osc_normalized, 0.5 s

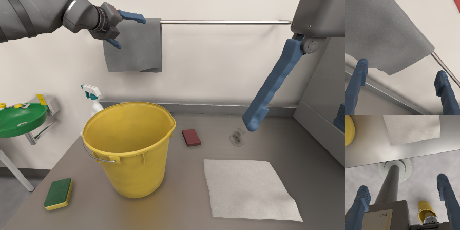R 315 -171 426, 0 0 -100, 0 -100 0, 124. L 778 210 495, 93 -24 -29, -1 -78 63, 124. Head 3 33. Camera 109 5 567, 83 5 -55, 6 -100 0

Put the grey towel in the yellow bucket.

[0.000, 0.000, 0.000, 0.000, 0.000, 0.000, -1.00, 0.100, 0.149, 0.243, 0.789, -0.219, 0.072, -1.00, 0.000, 0.000]
